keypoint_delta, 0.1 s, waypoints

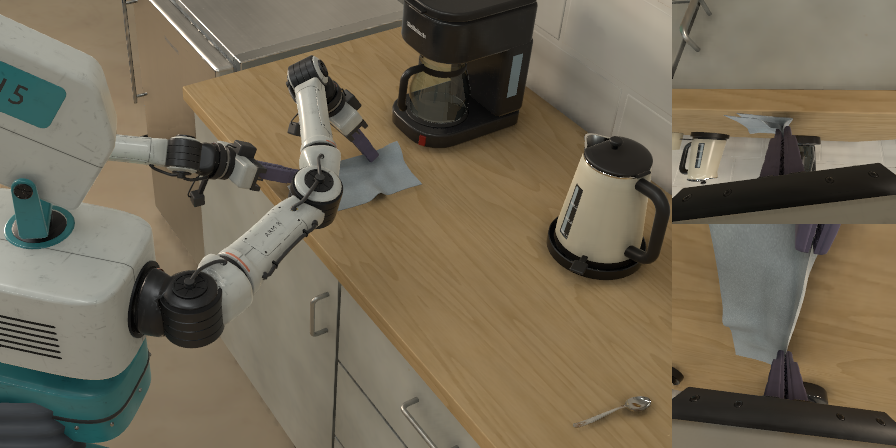R 104 1215 1679, 50 84 23, -51 7 86, 2. L -40 1218 1596, 80 46 38, -50 17 85, 3. Camera 2126, 2 64 77, 100 -3 0

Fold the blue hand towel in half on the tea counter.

R499504502502500496498501504 L498503502498502504502501496
